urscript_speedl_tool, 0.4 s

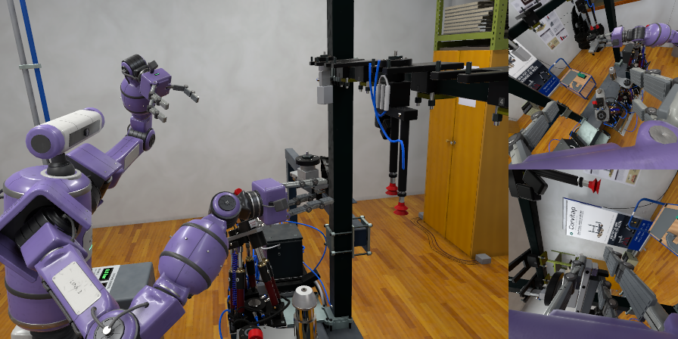R 139 345 942, 92 0 38, 1 100 0, 29. L -245 164 1318, 70 54 -46, -63 17 -76, 128. Camera 1718, -2 29 96, 100 6 0

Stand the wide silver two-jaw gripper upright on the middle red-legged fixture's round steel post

speedl(in_tool([0.095, 0.197, -0.055, 0.00, -0.11, 0.01]), a=5) # right
rq_move(255) # right
speedl(in_tool([0.000, 0.000, 0.000, 0.00, 0.00, 0.00]), a=5) # left
rq_move(0) # left
